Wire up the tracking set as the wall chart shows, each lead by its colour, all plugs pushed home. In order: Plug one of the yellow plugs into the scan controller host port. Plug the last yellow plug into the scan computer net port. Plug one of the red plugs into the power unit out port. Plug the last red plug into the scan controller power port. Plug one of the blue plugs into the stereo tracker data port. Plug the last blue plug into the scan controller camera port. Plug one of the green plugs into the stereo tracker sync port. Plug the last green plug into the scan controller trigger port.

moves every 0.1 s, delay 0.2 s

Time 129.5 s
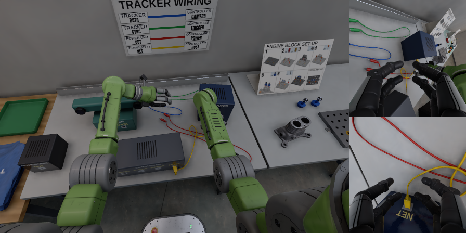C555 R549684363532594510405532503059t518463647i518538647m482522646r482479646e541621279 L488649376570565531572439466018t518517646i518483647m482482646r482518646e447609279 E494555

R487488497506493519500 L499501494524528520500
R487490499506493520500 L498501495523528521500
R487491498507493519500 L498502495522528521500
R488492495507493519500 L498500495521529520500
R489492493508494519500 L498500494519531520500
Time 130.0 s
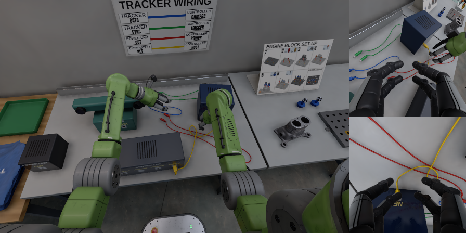C555 R541678362498597522400500493059t518463647i518538647m482522646r482479646e545622270 L486650374559575530556489418018t518517646i518483647m482482646r482518647e448612278 E494555

R491493491508494519500 L498500494519532520500
R491494489509494518500 L499500495518532519500
R492494487509493518500 L499501495517532519500
R492495486509494518500 L498500495516533519500
R493495485510494518500 L498501495515534519500
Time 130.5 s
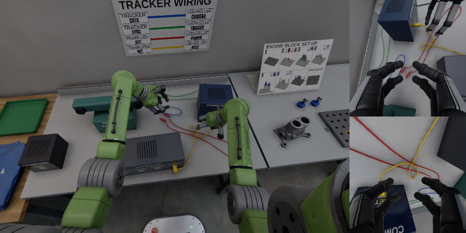C555 R535674359465587534407470480059t518463647i518538647m482522646r482479646e548625260 L485650372547584528501531405018t518517646i518483647m482482646r482518647e451613279 E494555

R493496483510494518500 L498500496514534519500
R493495481511494518500 L499501495512534519500
R492496481511495518500 L499500495512535519500
R492495480511495518500 L498500495511536519500
R491495479510495518500 L498501495509536519500
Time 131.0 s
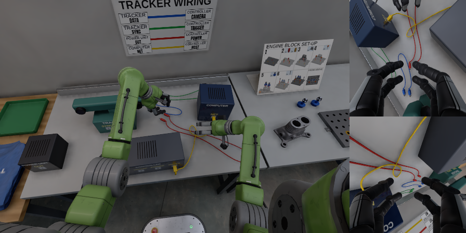C555 R530671351437565542423448463059t518463647i518538647m482522646r482479646e547628250 L484651370533591526437541434018t518517646i518483647m482482646r482518647e454614279 E494555

R491495480509496515500 L498501495508536518500
R492496483508497512500 L499501496507537518500
R495497489505498507500 L499501495506537518500
L498500495505537518500
R499500498 L498501495504538517500
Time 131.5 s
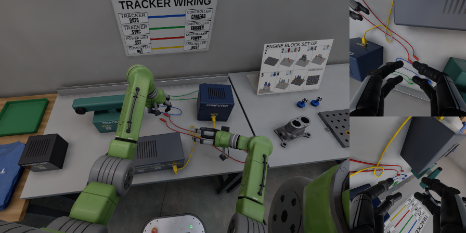C555 R526668342420539546440438450059t518463647i518538647m482522646r482479646e545630244 L483652368518596523402520494018t518517646i518483647m482482646r482518647e457614281 E494555

R499500499 L498500496503538517500
L499501495501538517500
L499501495500538517500
L498501494499538516500
L498501494498538516500
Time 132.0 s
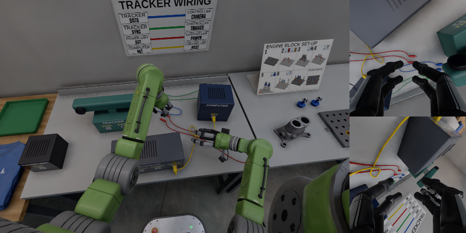C555 R526668342420538546441437449059t518463647i518538647m482522646r482479646e545630244 L482653366504598521419491558018t518517646i518483647m482482646r482518647e460615282 E494555

L498501495497538516500
L498501495496538516500
L497501494494538516500
L498501494493538516500
L498502493492538515500
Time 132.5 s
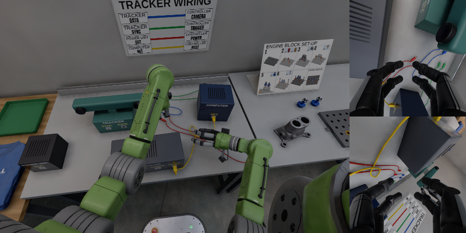C555 R526668342420538546441437449059t518463647i518538647m482522646r482479646e545630244 L480654364489598518478480595018t518517646i518483647m482482646r482518647e464615283 E494555

L497502493491536514500
L497501494492531512500
L498501495493525510500
L498501496496515506500
hold
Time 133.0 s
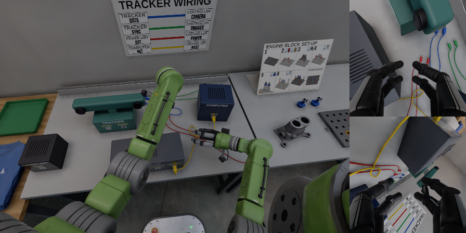C555 R526668342420538546441437449059t518463647i518538647m482522646r482479646e545630244 L479655361475596515541496591018t518517646i518483647m482482646r482518646e467616283 E494555

hold
Le501502503
hold
hold
hold
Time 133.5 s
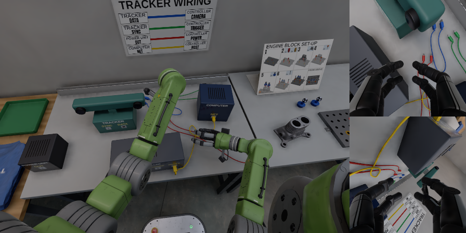C555 R526668342420538546441437449059t518463647i518538647m482522646r482479646e545630244 L479655361473595515549500587018t518517646i518483647m482482646r482518647e467617282 E494555

hold
hold
R498500498
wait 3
B503500500
B513500500
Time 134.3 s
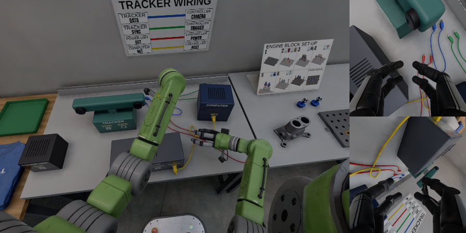C555 R525668342420538546441437449059t518463647i518538647m482522646r482479646e545630243 L479655361473595515549500587018t518517646i518483647m482482646r482518647e467617282 E494555

B526501499
B538501499
B544502499
B544501500
B538501499
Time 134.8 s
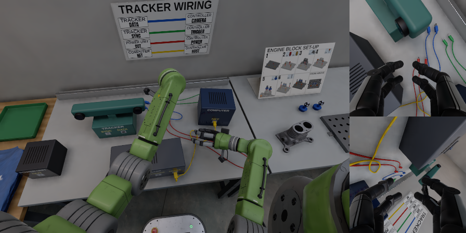C555 R525668343420538546441438449059t518463647i518538647m482522646r482479646e544630245 L479655362473595516549499587018t518517646i518483647m482482646r482518647e467617284 E494555

B527501499
B512501500
hold
hold
hold
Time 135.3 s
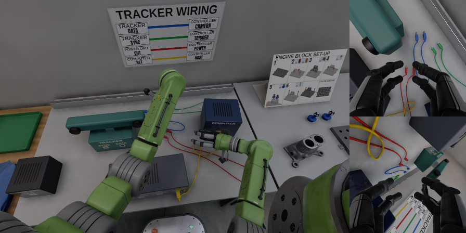C555 R526668340420538546441437449059t518463647i518538647m482522646r482479646e544630240 L479655359473595515549500587018t518517646i518483647m482482646r482518647e467617279 E494555

hold
hold
hold
hold
hold
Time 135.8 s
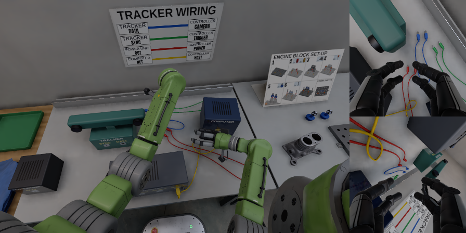C555 R525668342420538546441437449059t518463647i518538647m482522646r482479646e545630243 L479656361473595515549500587018t518517646i518483647m482482646r482518647e467617282 E494555

L500497495
hold
L499506499
L499519501
L499532500
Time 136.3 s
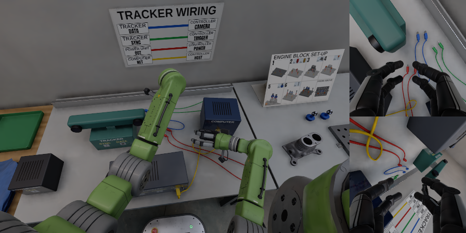C555 R525668342420538546441438449059t518463647i518538647m482522646r482479646e544630244 L479656361473595515549500587018t518517646i518483647m482482646r482518647e467617283 E494555

L499542498
L500547497
L500548497501501500500
L500545497
L499538498
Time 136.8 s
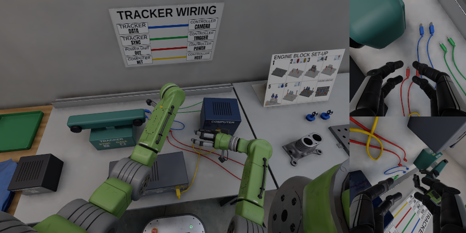C555 R525668341420538546441437449059t518463647i518538647m482522646r482479646e545630243 L479677360473595515549500587018t518517646i518483647m482482646r482518647e466623280 E494555

L500526499
L500512499
hold
hold
L499506500
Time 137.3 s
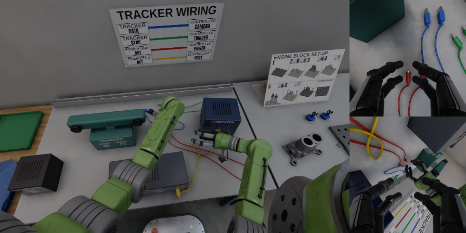C555 R525668342420538546441437449059t518463647i518538647m482522646r482479646e545630243 L479688360473595515549500587018t518517646i518483647m482482646r482518647e466625279 E494555

L499513501
L499515501
L500511500
L500508499
L500506499
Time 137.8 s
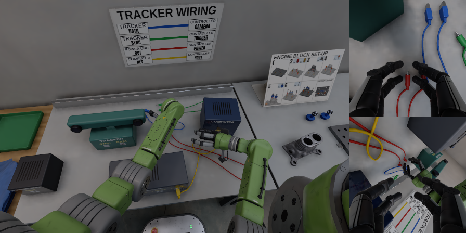C555 R525668342420538546441437449059t518463647i518538647m482522646r482479646e545630243 L479694361473595515549500587018t518517646i518483647m482482646r482518647e466625280 E494555

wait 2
Lm500500501r500501501
hold
Lm500508501r500491501
Lm500518493r500482493
Lm500516493r500484493
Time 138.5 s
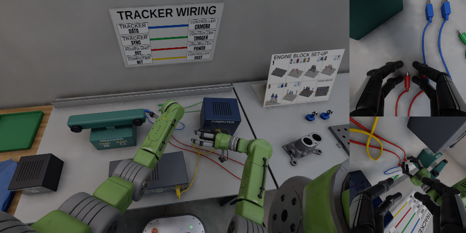C555 R525668342420538546441437449059t518463647i518538647m482522646r482479646e545630244 L479695361473595516549500587018t518517646i518483647m482482647r482517647e466625281 E494555

Lm499509495r499492495
Lm499509496r499493496
Lm499508497r499493497
Lm499508497r499493497
hold
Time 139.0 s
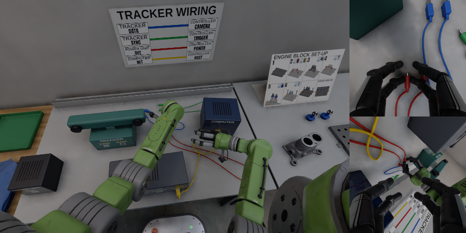C555 R525668342420538546441437449059t518463647i518538647m482522646r482479646e545630243 L479695361473595516549500587018t518517646i518483647m482488645r482512645e466625280 E494555

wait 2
L501499497
L503498495
L507498494
L510498494
L507499495
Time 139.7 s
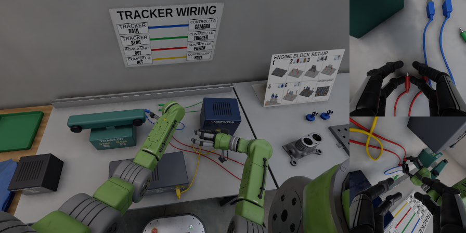C555 R525668342420538546441437449059t518463647i518538647m482522646r482479646e545630243 L481695359473595516549500587018t518517646i518483647m482488645r482512645e467626279 E494555

hold
hold
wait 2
Lt500501500i500499500m500492500r500508500
L500499499m500491499r500509499
Lm500492498r500508498
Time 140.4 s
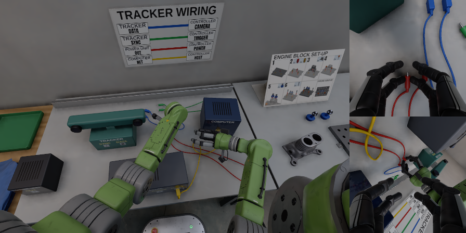C555 R525668342420538546441437449059t518463647i518538647m482522646r482479646e545630243 L482695358473595516549500587018t518517646i518483647m482488645r482512645e467626279 E494555

Lm500495500r500505500
Lm500499502r500500502
Lm500501503r500498503
Lr500497502
Lm500502501
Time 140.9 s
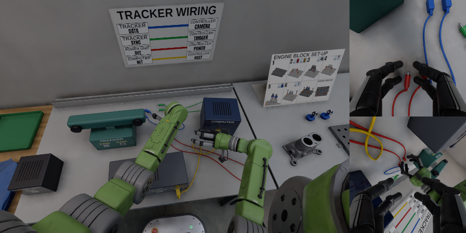C555 R525668342420538546441437449059t518463647i518538647m482522646r482479646e544630243 L483695358473595516549500587020t518518646i518482647m482480645r482520645e467626279 E494555

Lm500503501r500498501
Lm500504501r500498501
Lm500504501
Lr500498500
L499500499500500499500r500499499
L499500499497503495500m500499499r500500499
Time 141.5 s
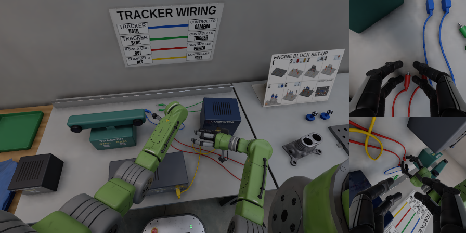C555 R525668342420538546441437449059t518463647i518538647m482522646r482479646e545630244 L483695359473595516549500587020t518518646i518482647m482484647r482517647e467625279 E494555

L499500500495505491500m500497498
L499500500493507489500m500495498r500501500
L498500500493507489500m500497500
L498501499495505492500m500499501
L499503499497502496500m500501501
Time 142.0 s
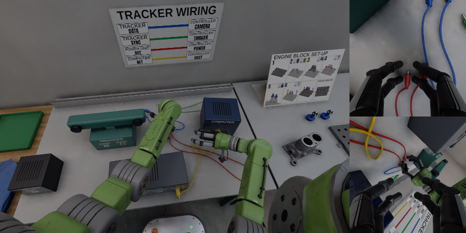C555 R525668342420538546441437449059t518463647i518538647m482522646r482479646e545630243 L483695358488599509557500582020t518518646i518482647m482481645r482517646e464625281 E494555

hold
L500501499r500501500
Lm500501501r500502501
Lm500502501r500503501
Lm500509500r500492501
Lm500518493r500482493
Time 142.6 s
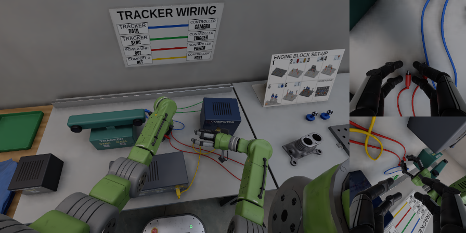C555 R525668342420538546441437449059t518463647i518538647m482522646r482479646e545630244 L483696359491599506558500581020t518518646i518482647m482482647r482518646e463624282 E494555

Lm500515493
Lm500512493r500488493
Lr500490495
Lm500512495
hold
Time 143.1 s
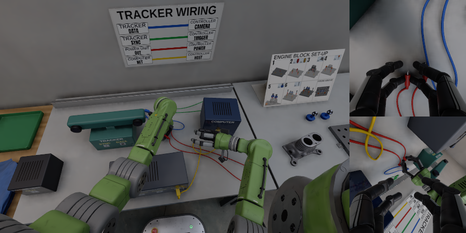C555 R525668342420538546441437449059t518463647i518538647m482522646r482479646e545630243 L483696358491599506558500581020t518518646i518482647m482489645r482512645e463624282 E494555

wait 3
L499496499
L499490499
L499480499
L500470499500499499500
L500457498501495498500
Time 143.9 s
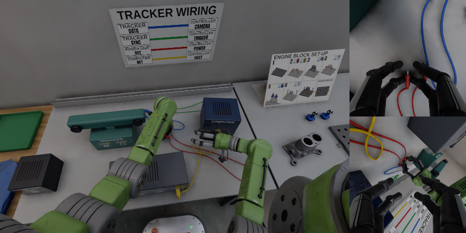C555 R525668342420538546441437449059t518463647i518538647m482522646r482479646e545630243 L483694358491599506558500582020t518518646i518482647m482489645r482512645e463624281 E494555

L500447497501488497500
L500442495501478495500
L501441493501469493500
L501444492501463492500
L501447492501461491500
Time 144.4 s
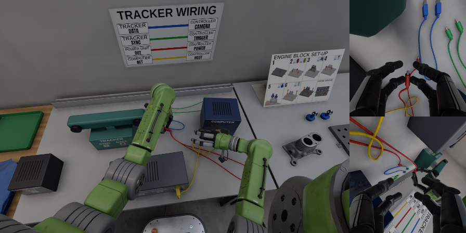C555 R525668342420538546441437449059t518463647i518538647m482522646r482479646e545630243 L483670357496600508539495592020t518518646i518482647m482489645r482512645e462620280 E494555

L500453492499460491500
L500457492498459490500
L500460493497459490500
L500463494497459490500
L500466494496459490500
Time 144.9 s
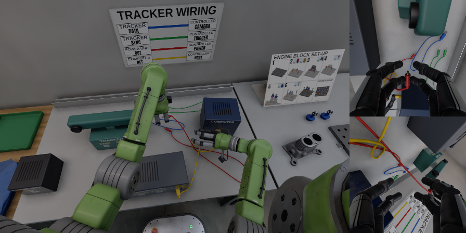C555 R525668342420538546441437449059t518463647i518538647m482522646r482479646e545630243 L484645354506599509470493595020t518518646i518482647m482489645r482512645e460609278 E494555

L500468494495459489500e495480498
L500469494495460489500
L500470495494461489500
L501473495493461489500
L501476496492461489500e496485499
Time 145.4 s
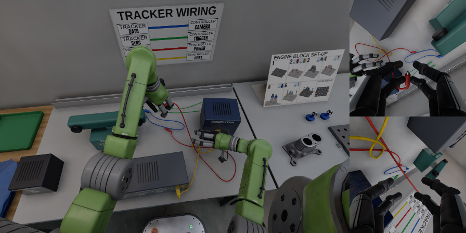C555 R525668342420538546441437449059t518463647i518538647m482522646r482479646e545630243 L485629351517598511415509552020t518518646i518482647m482489645r482512645e457599276 E494555

L502480496491461489500e497493502
L504485497490461489500e497498503
L506492499489461489500e498501501
L508498500489462489500e498502499
Re500499500 L510504500488462488500e499508499
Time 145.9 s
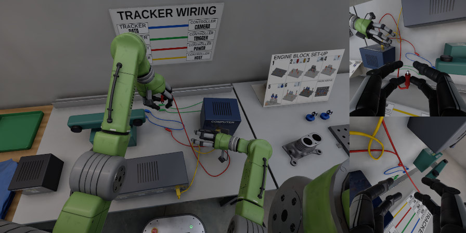C555 R525668342420538546441437449059t518463647i518538647m482522646r482479646e545630243 L487619350528595512406530484020t518518646i518482647m482489645r482512645e456594275 E494555

L512509501488462488500e499510498
L513513502486463488500e500509497
L513514502486463488500e500506495
L513515502485463488500e499507495
L513517503484464488500e499507494
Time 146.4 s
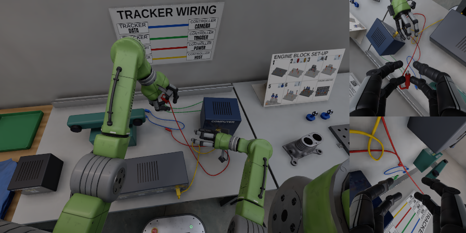C555 R525668342420538546441437449059t518463647i518538647m482522646r482479646e545630243 L493622351539591513445534424020t518518646i518482647m482489645r482512645e455597274 E494555

L512517503484465487500e499507496
L510517504483465487500e498507496
L508517504482465487500
L507518505481466488500
L506519505481466488500
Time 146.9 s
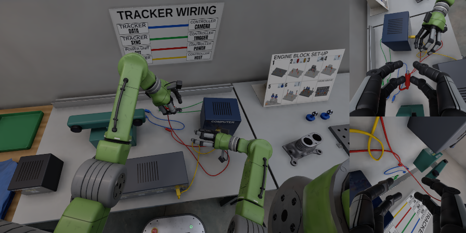C555 R525668342420538546441437449059t518463647i518538647m482522646r482479646e545630243 L500631354549586515509512401020t518518646i518482647m482489645r482512645e455601272 E494555

R499498500499500500500 L504520506480467487500
R495491503493499498500 L503521506479467487500
R491483506486497496500 L502521507478468487500
R489478508480497493500 L502521508478468487500
R489477509476497492500 L501523508477469487500
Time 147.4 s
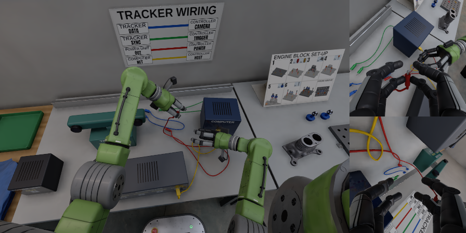C555 R524666343420542543440435452059t518463647i518538647m482522646r482479646e546628246 L503641357558580516561470427020t518518646i518482647m482489645r482512645e453602272 E494555

R488477510474497492500 L502524509477469487500
R488477510474496492500 L502524509477471487500
R488479509477497493500 L502522508479475489500
R490481508482498494500 L501518506483481491500
R494487504490499496500 L500510503491489495500
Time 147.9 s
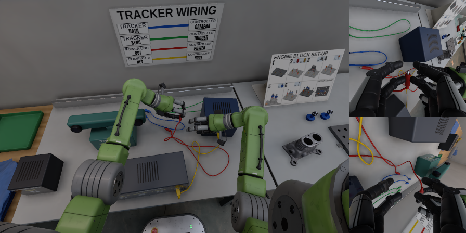C555 R519655347426565515433429478059t518463647i518538647m482522646r482479646e549619264 L504653362567572517574435485020t518518646i518482647m482489645r482512645e453604275 E494555

hold
L500499497500499500500
hold
hold
hold
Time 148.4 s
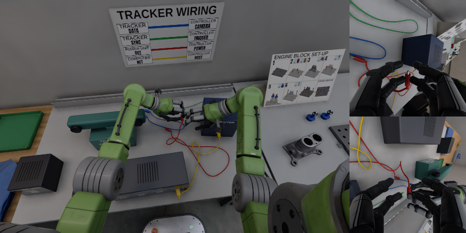C555 R517651348429570506430430486059t518463647i518538647m482522646r482479646e549616268 L505657363569570518571430504020t518518646i518482647m482489645r482512645e452604275 E494555

R499500500
R499500500 L499500500
R499500500 L499500500
hold
hold
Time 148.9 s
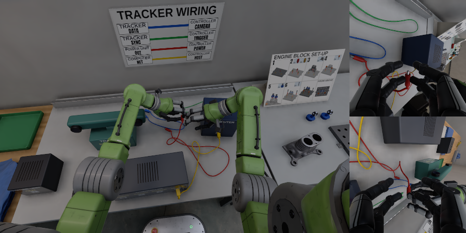C555 R517652348429570506430430486059t518463647i518538647m482522646r482479646e549616269 L505657363569570518571430504020t518518646i518482647m482489645r482512645e452604276 E494555

hold
R491506499499504501500
R482512499498508501500
R479515498498508501500
R482512499500506500500
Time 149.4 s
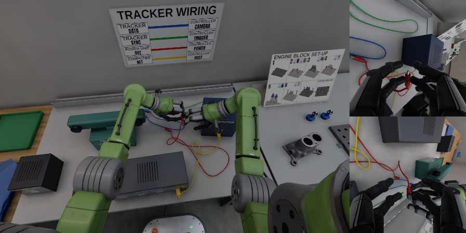C555 R513654349428569508430429491059t518463647i518538647m482522646r482479646e548617267 L505658364569570518571430504020t518518646i518482647m482489645r482512645e452604276 E494555

R485511500
R489509501
R494505500
hold
hold
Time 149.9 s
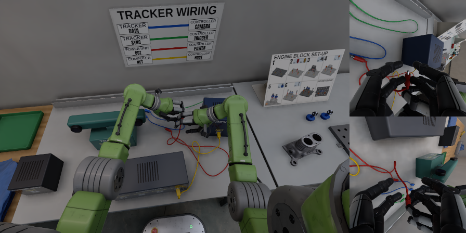C555 R507660349429569512430429495059t518463647i518538647m482522646r482479646e547620265 L505657364569570518571430504020t518518646i518482647m482489645r482512645e453604276 E494555

hold
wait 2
R500499498
R501498498
hold
R500499499
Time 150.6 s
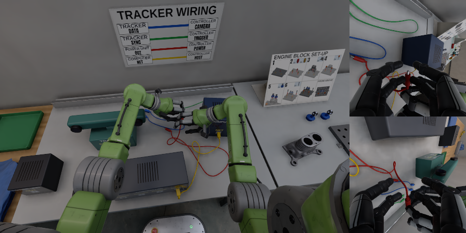C555 R507659349429569512430429495059t518463647i518538647m482522646r482479646e547620264 L505657364569570518571430504020t518518646i518482647m482489645r482512645e452604276 E494555

hold
Rm500491501r500510501
Rm500484496r500516495
Rm500484495r500517494
Rm500483493r500516493
Rm500485493r500516493
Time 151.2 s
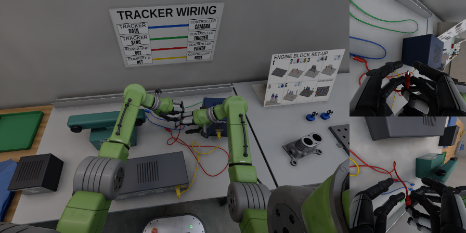C555 R507659349429569512430429495059t518463647i518538647m482510644r482491644e547620264 L505657364569570518571430504020t518518646i518482647m482489645r482512645e452604276 E494555

Rm500483491r500516491
Rm500484491r500516491
hold
hold
hold
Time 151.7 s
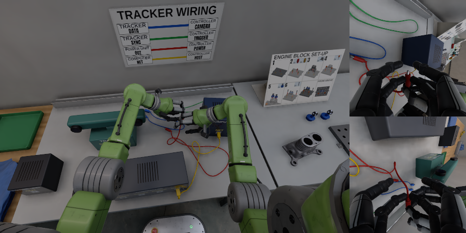C555 R507659349429569512430429495059t518463647i518538647m482509643r482492643e547620264 L505657364569570518571430504020t518518646i518482647m482489644r482513645e452604276 E494555

Lm500491499r500508500
Lm500492498r500510499
Lm500492498
Lm500493500r500504500
Lm500498503r500499502
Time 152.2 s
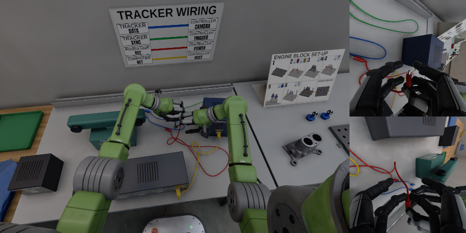C555 R507659349429569512430429495059t518463647i518538647m482509643r482492643e547620264 L505658364569570518571430504020t518518646i518482647m482483643r482520644e452604276 E494555

Lm500501503r500497502
Lm500502503
Lr500497501
Lm500501501
hold
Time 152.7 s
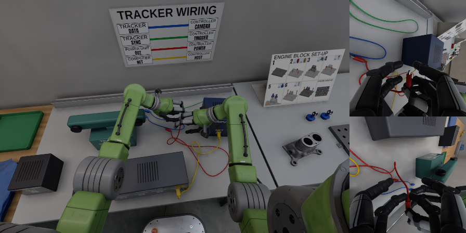C555 R507659349429569512430429495059t518463647i518538647m482509643r482492643e547620264 L505657364569570518571430504020t518518646i518482647m482481646r482518646e452604276 E494555

hold
hold
hold
L500499498
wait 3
L491490497
L481481497
L471473501
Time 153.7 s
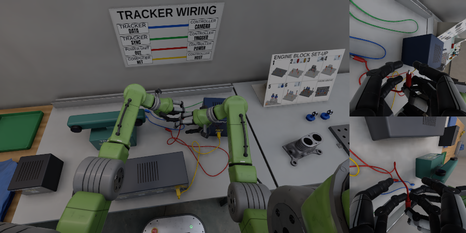C555 R507659349429569512430429495059t518463647i518538647m482509643r482492643e547620264 L505657363569570518571430504020t518518646i518482647m482482647r482518647e452604275 E494555

R497499499499501499500 L466471507
R488499502498503495500 L464471515
R478499505496505491500e497498503 L465473521e487490524
R472498506494507487500 L465475524
R470499505492509484500 L466476524
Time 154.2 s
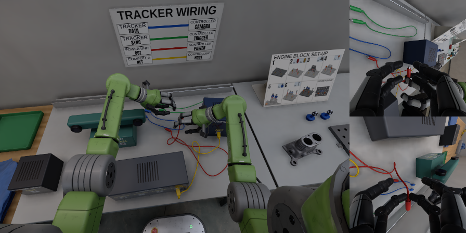C555 R504659350432572512427432498059t518463647i518538647m482509643r482492643e545620266 L489644368569570518571429504020t518518646i518482647m482482647r482518647e446598280 E494555

R472497501493510482500 L471479520
R475498496494510482500 L478484514
R478497490495510482500 L489490507
R480498486495511482500 L497495501
R481499482496511482500
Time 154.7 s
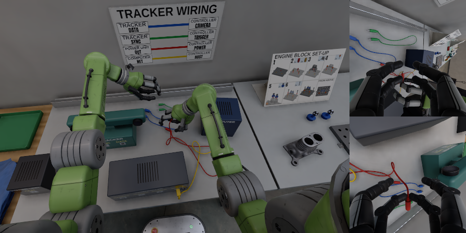C555 R491659350458590511412457518059t518463647i518538647m482509643r482492643e538614270 L475633378569570518571429504020t518518646i518482647m482482647r482518647e441590289 E494555

R482499479496511483500
R481499476497512483500
R481499474498512483500 L500500499
R482499475499510485500
R485500478499507488500
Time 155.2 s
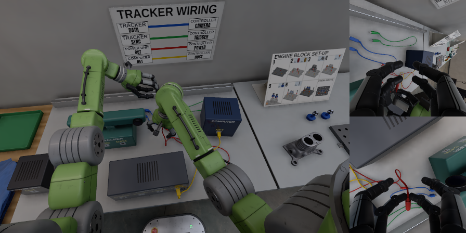C555 R482659341490599510409487539059t518463647i518538647m482508643r482492643e529608270 L475633378569570518571430504020t518518646i518482647m482482647r482518647e441590290 E494555

R492499486499504494500
R498499494
hold
R501500500500500500500
hold
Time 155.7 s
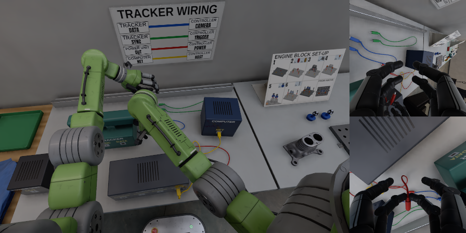C555 R477659334505599509412500547059t518463647i518538647m482508643r482492643e525606270 L475633378569570518571430504020t518518646i518482647m482482647r482518647e441590290 E494555

hold
B500501501
R501499498 B499505507
B496514518
B492524531
